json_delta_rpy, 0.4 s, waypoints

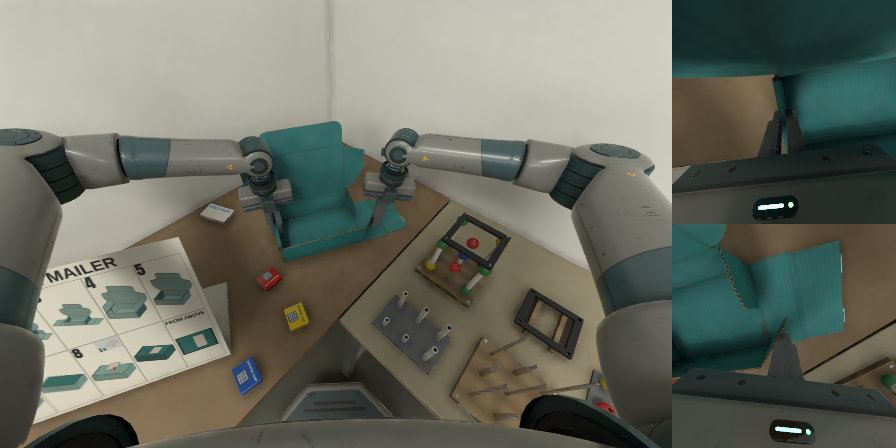R 616 -143 50, -3 12 -99, -9 -99 -12, 0. L 603 161 46, 0 0 -100, 26 -96 0, 9. Base. Head -2 50. Camera 134 -3 626, 64 -2 -77, -4 -100 0

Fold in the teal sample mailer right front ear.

{"right": {"position": {"x": 16.1, "y": 39.0, "z": 0.6}, "rotation": {"roll": 0.0, "pitch": -0.3, "yaw": -0.1}}, "left": {"position": {"x": -0.7, "y": 0.7, "z": -0.9}, "rotation": {"roll": -0.1, "pitch": 0.0, "yaw": -0.5}, "grip": 0.05}, "base": {"forward": 0.2, "left": 0.1, "turn_left": 0.0}}
